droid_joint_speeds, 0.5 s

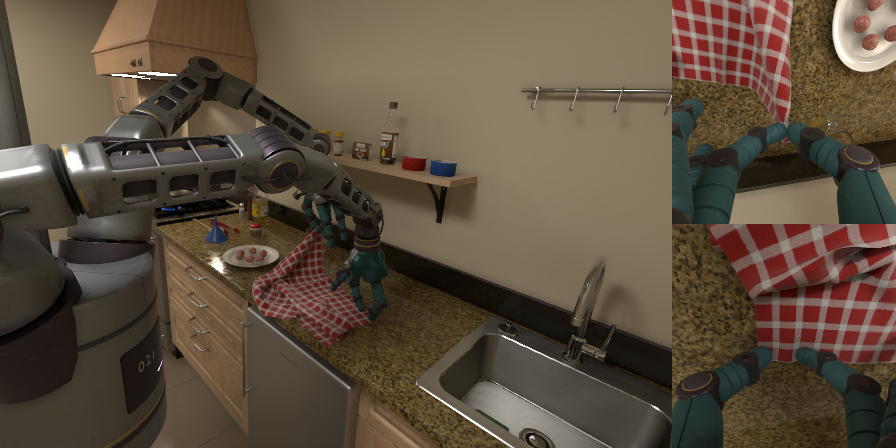R joints -37 91 9 46 -33 54 -63, 684 440 29, 9 5 -99, -51 86 0, 33, tips 0 -32 231, 37 163 208, 0 29 234, -37 164 207. L joints 86 39 60 99 -76 61 -42, 485 776 209, 0 25 -97, -70 69 18, 0, tips 0 18 231, 37 -125 232, 0 -8 234, -37 -124 232. Torso joints 283. Camera 541 -620 669, 2 95 -31, 100 0 7

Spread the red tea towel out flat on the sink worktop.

[0.00, 0.01, 0.00, -0.01, 0.00, 0.00, 0.00, 0.82, 0.000, -0.005, 0.001, 0.000, 0.003, -0.002, 0.000, 0.002, 0.002, 0.000, 0.002, -0.002, 0.00, 0.00, 0.00, 0.00, 0.00, 0.00, 0.00, 1.00, 0.000, 0.000, 0.000, 0.000, 0.000, 0.000, 0.000, 0.000, 0.000, 0.000, 0.000, 0.000, 0.000]
